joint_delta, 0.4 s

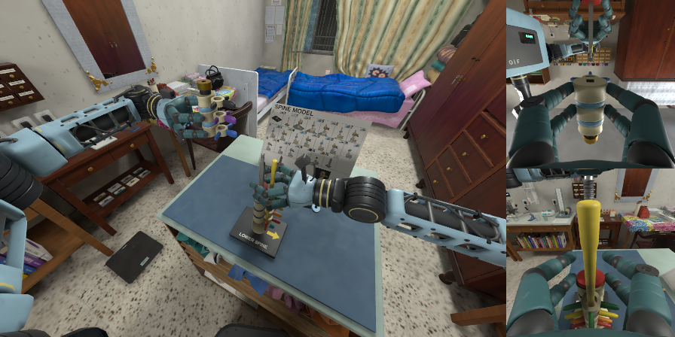R joints 73 60 -82 132 70 -18 100, 427 20 260, 35 89 -28, 93 -36 0, 34, tips 19 -27 130, 19 24 130, -19 28 131, -19 -29 131. L joints 98 53 -96 75 5 89 2, 474 146 404, -35 -94 0, 94 -35 1, 39, tips 18 27 131, 19 -29 131, -19 -27 131, -19 27 131. Torso joints 707. Base. Camera 136 9 582, 73 8 -68, 11 -99 0

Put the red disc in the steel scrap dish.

R499499500500498500502498t500498501i500507502m500499501r500502501 L500501500501500500500486t500485496i502526492m502525492r502476492 B500500500
